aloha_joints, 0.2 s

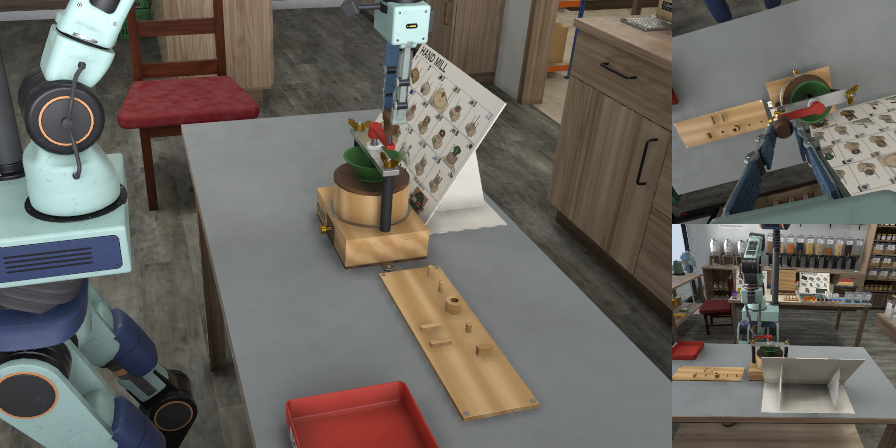R joints -11 25 -10 85 7 70 -1, 553 42 1095, 0 4 -100, 0 100 4, 31. Torso joints 373. Base. Camera 141 -1052 1521, 24 84 -49, 96 -26 2
[-0.187, 0.440, -0.178, 1.481, 0.123, 1.226, -0.020, 0.22, 0.373, 0.000, 0.000, 0.000]

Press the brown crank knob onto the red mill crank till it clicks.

[-0.187, 0.445, -0.175, 1.489, 0.127, 1.212, -0.021, 0.00, 0.373, 0.000, 0.000, 0.000]
